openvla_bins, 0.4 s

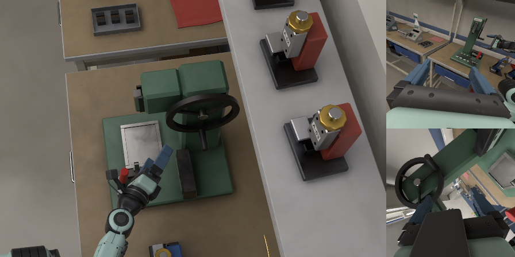R -94 79 1390, 39 -71 59, -49 39 78, 94. L -719 65 1326, 82 -39 43, 55 76 -36, 94. Camera 2413, 3 -42 -91

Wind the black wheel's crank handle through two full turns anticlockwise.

169 120 139 122 182 121 255 128 128 128 128 128 128 255
